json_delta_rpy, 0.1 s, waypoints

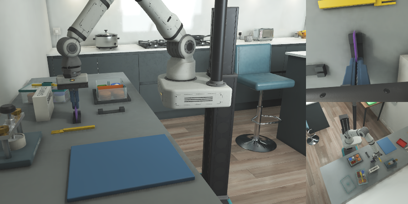R 527 295 57, 0 0 -100, 98 17 0, 2. Base. Camera 291 1267 383, -7 -95 -32, -100 7 -2

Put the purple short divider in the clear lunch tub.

{"arm": {"position": {"x": -0.5, "y": -0.1, "z": 0.1}, "rotation": {"roll": -0.1, "pitch": 0.0, "yaw": -0.1}}, "base": {"forward": 0.1, "left": 0.0, "turn_left": 0.0}}
